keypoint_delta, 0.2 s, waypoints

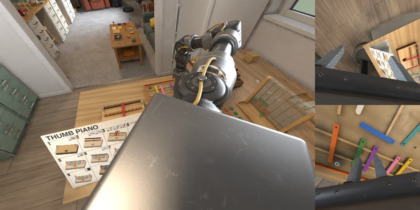R 152 602 676, 0 100 0, -61 0 -79, 28. L -569 220 59, 0 100 0, 41 0 91, 110. Head -66 52. Camera 1469, 0 79 62, 100 0 0

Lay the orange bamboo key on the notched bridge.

R526503512506501495494501506 L500500500 E501500
